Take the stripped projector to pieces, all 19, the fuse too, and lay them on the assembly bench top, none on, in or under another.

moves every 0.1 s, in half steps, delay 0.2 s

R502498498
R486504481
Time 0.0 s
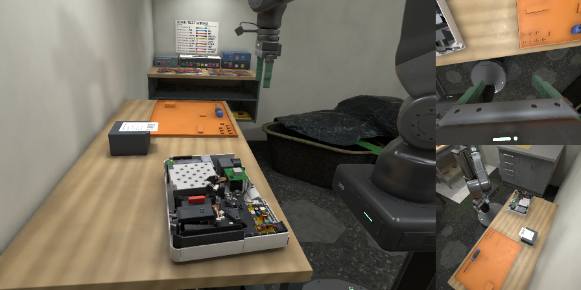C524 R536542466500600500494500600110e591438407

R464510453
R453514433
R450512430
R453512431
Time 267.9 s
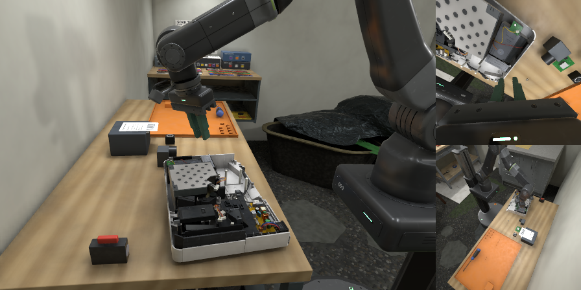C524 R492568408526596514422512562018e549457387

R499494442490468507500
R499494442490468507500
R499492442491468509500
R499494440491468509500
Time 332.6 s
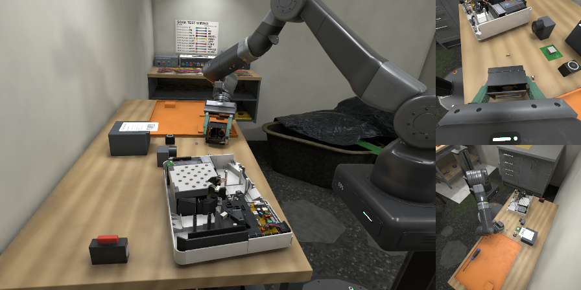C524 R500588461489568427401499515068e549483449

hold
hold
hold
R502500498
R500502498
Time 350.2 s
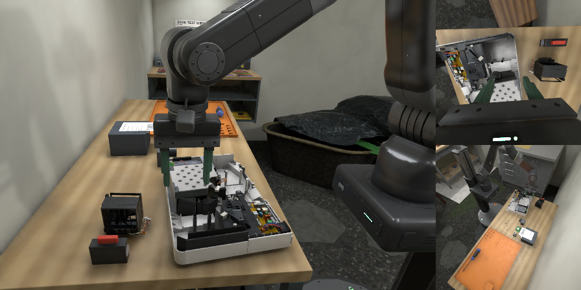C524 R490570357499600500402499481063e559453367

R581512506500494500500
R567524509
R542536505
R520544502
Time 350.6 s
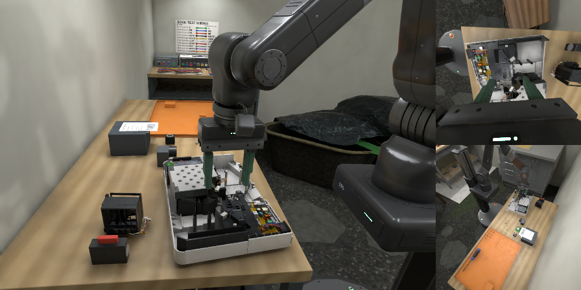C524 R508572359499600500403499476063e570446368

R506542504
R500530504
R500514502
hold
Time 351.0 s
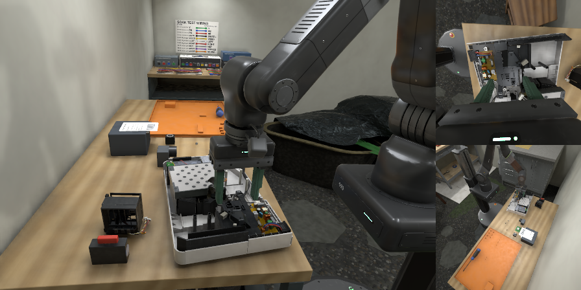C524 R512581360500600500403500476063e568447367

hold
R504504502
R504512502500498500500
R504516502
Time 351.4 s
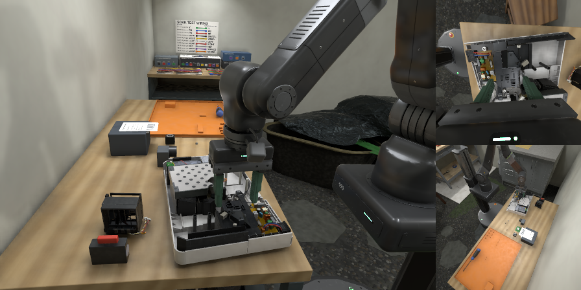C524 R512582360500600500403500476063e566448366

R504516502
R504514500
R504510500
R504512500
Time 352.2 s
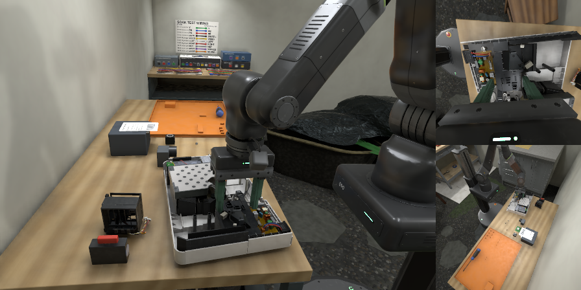C524 R512585360498600500403498475063e564450365

hold
R502506500
R502500500502500496507
R498498500
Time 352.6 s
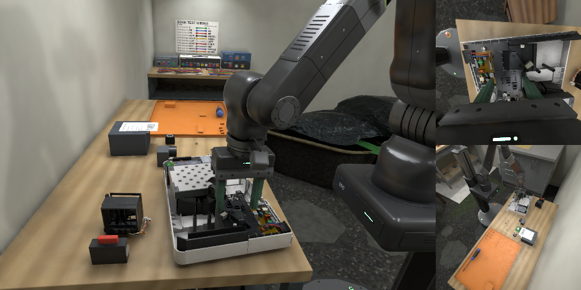C524 R512586360498600499403498475063e564450365

R494500498
hold
R500498500
hold
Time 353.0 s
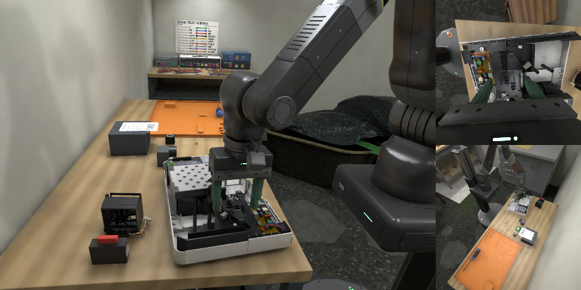C524 R511586359499600500403499475070e564450365

hold
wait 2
R502502502
R502504500
R502504500
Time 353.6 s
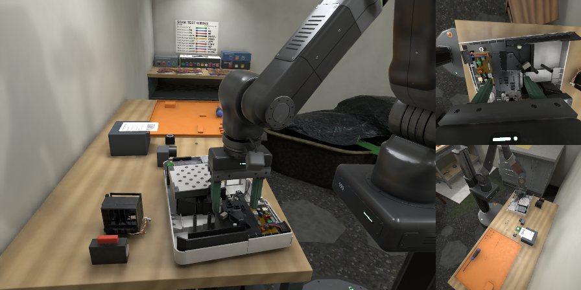C524 R511585359500600500403500475070e564450365

R502504500
hold
hold
hold
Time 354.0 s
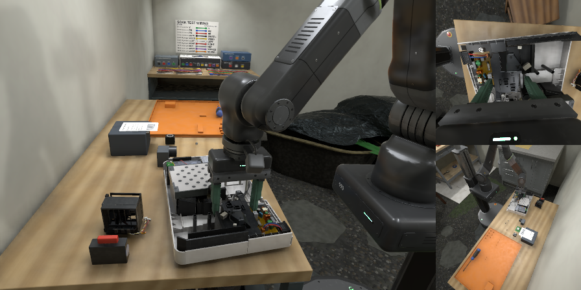C524 R511587359500600500403500475070e563451364

R502502502
R502504500
R502504500
hold
R502500502
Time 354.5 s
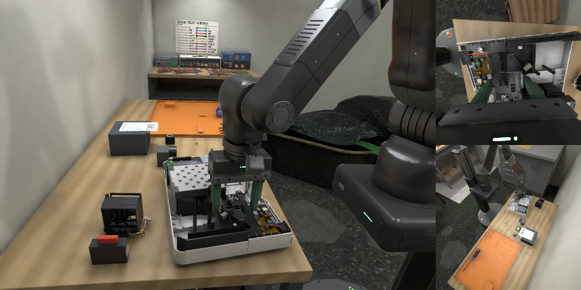C524 R511587359500600500403500475070e562451364

hold
hold
R504498502500500500494
hold
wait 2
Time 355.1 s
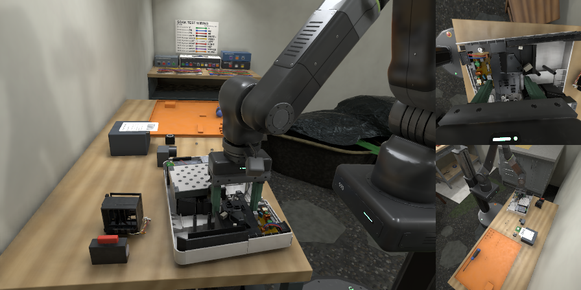C524 R511588359500600500403500475070e562451364

R502498502500500500494
hold
R502498502500500500494
hold
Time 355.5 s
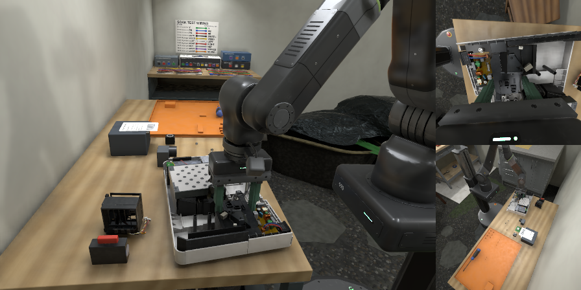C524 R512588359500600500403500475060e562451364

hold
R502494502
R502492502
R502492500
R502494500
hold
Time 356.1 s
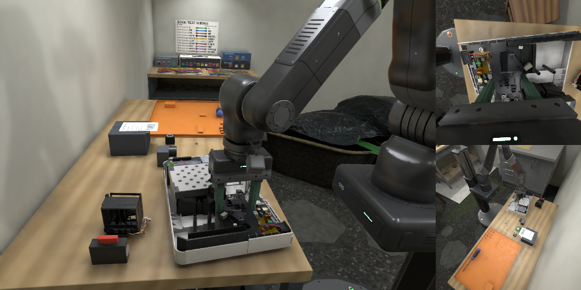C524 R512587359500600500403500475059e563451364

hold
hold
R502492500
R502484500
R502482500
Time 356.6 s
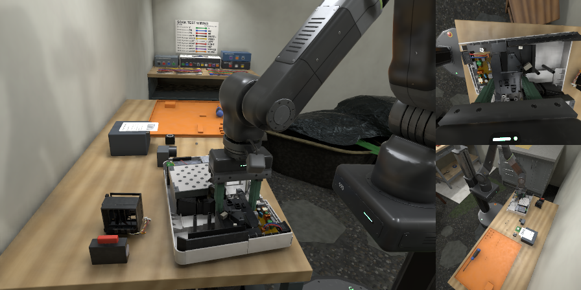C524 R512586359500600500403500475059e563451364

R502484502
R502486502
R502486502
R502486500
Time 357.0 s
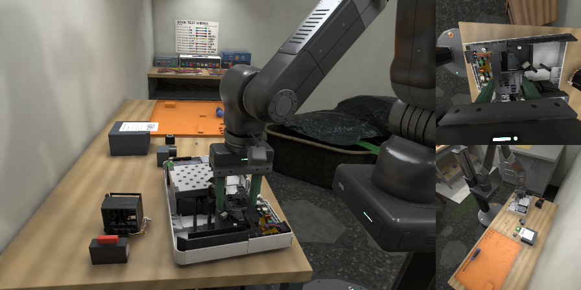C524 R512583359500600500403500475059e565449365

R502484500
R502484502
R502482504
R502476504
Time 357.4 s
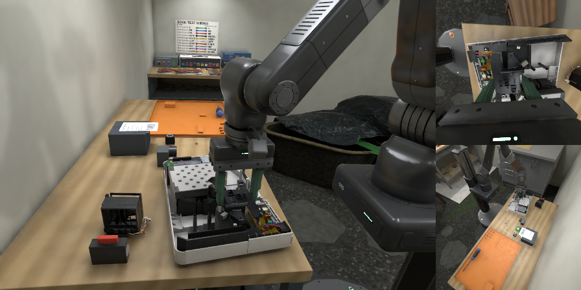C524 R512580359500600500403500475059e567448366

R502468502
R500464500
R502462500
R502464500
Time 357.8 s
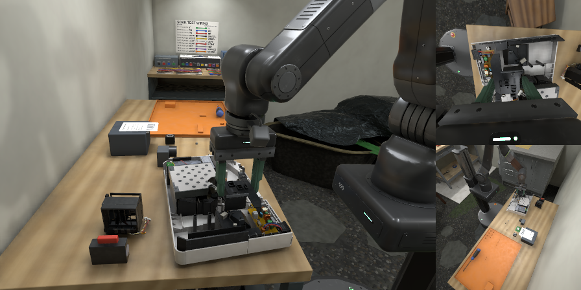C524 R512574360500600500403500475059e571445368

R502468502
R502480502
hold
R502498500
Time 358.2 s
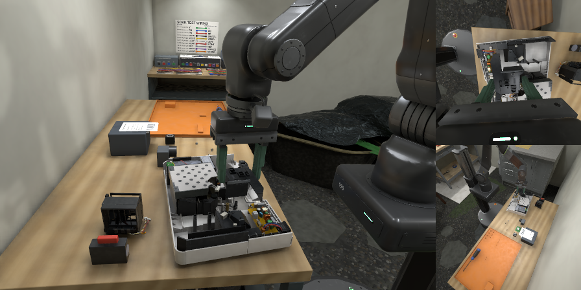C524 R512567359500600500403500475059e576443370

hold
R500498504
R501498518
R501498536
R504498554
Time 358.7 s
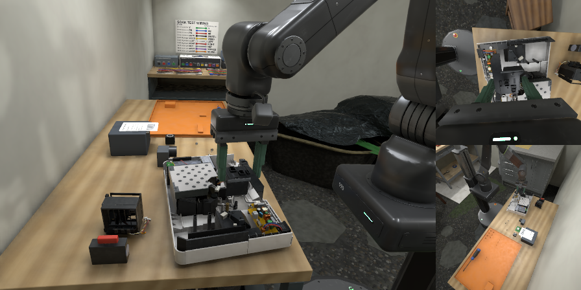C524 R512567360500600500403500475059e576443371

R507498568
R508496576500502500500
R508496578500506500500
R510498575502506500500
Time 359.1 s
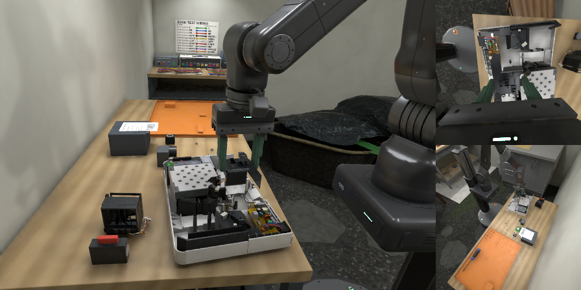C524 R512567370500600500403500475059e577442375

R510500573502506500500
R506500572500506500500
R502500572500506500500
R502502572502506500500
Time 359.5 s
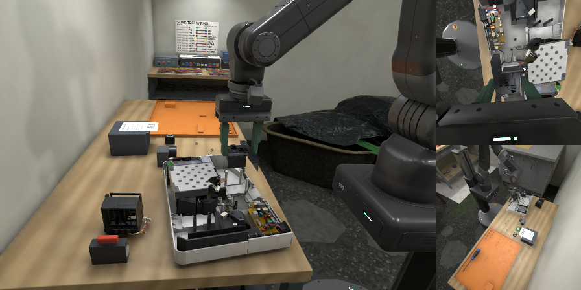C524 R514566387500600500402500480059e577441382

R504502574502504500500
R504500576500504500500
R504500576500506500500
R502502576502506500500
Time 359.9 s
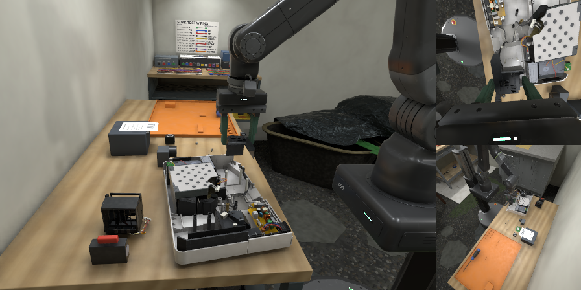C524 R514567401500600500401500483059e576441388

R504502574502506500500
R504502574500506500500
R504500574500506500500
R502502574502506500500
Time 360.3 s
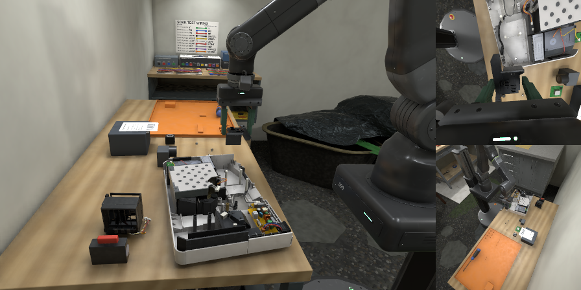C524 R514568420500600500401500488059e573442395

R500502574
R502514572502504500500
R505528568
R502546548500502502500
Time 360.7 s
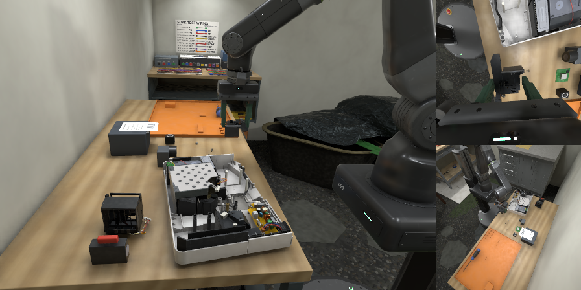C524 R514568437500600500400500492059e570445403

R500558526
R501558510
R504550500
R504538498
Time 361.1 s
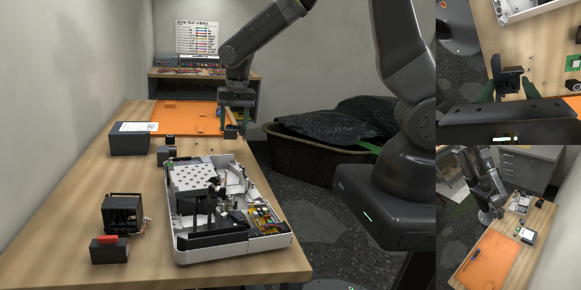C524 R514578448500600499400500493059e563450411

R504526498
R504514498
R502502498
hold
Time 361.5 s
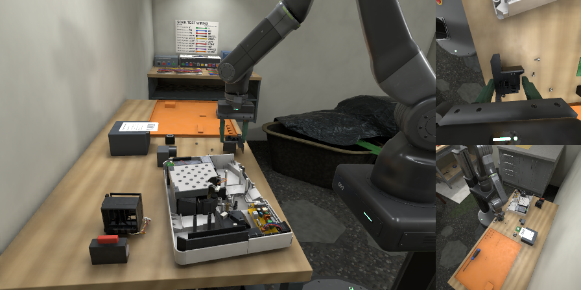C524 R514587448500600500400500493059e557454413

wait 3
R502498498
R502498496
hold
hold
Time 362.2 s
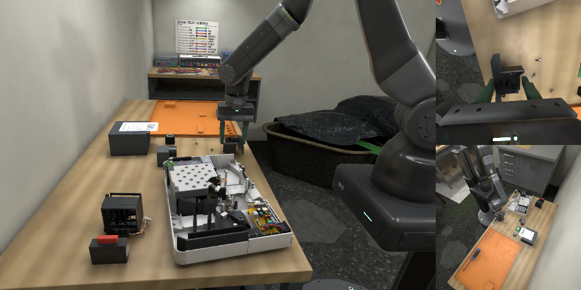C524 R514588448500600500400500493059e557455413

hold
R502500498
R500502498
R500504498
R502504500
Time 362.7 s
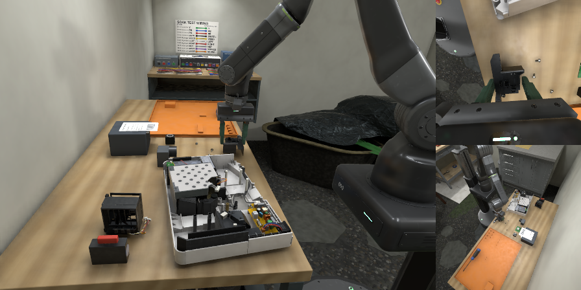C524 R514588448500600500400500493059e557455413

R504504500
R504504500
R502504498
R502502498
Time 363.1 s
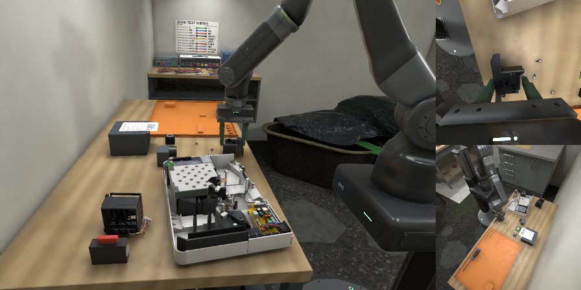C524 R514589448500600500400500493059e556455413

R502502498
R504502500
R504502500
hold
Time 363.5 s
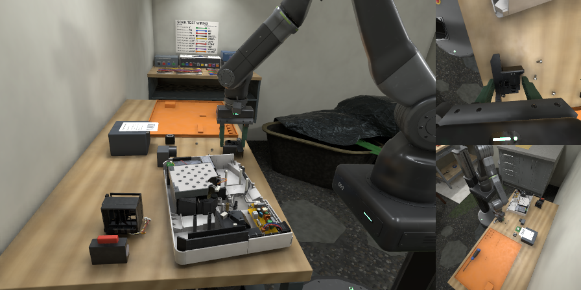C524 R514590448500600500400500493059e555456414

R502498498
hold
hold
R502500498
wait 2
R502500498500500500514
R502500498500500500504
R502498498
hold
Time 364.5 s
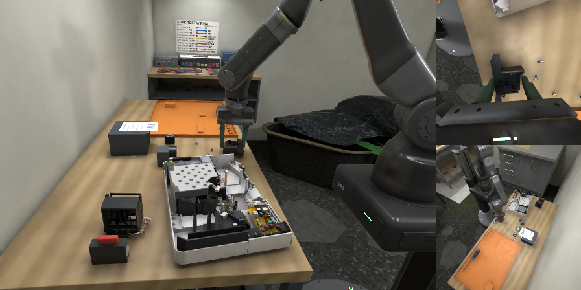C524 R514591448500600500400500494059e555456414

hold
hold
R502498500500500500504
hold
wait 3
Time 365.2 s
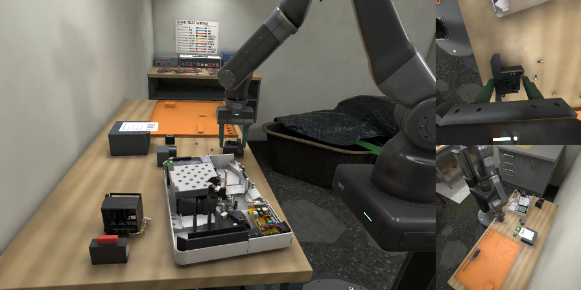C524 R514591448500600500400500493063e555456414

hold
R502498498500500500504
hold
hold
